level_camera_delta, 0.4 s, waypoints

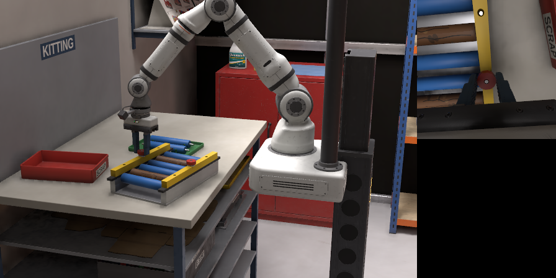R -229 680 2012, 0 100 -1, -87 0 49, 31. Base. Camera 780, 0 30 95, 100 0 0

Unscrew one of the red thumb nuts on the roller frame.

R500500501501386501489 B500500500
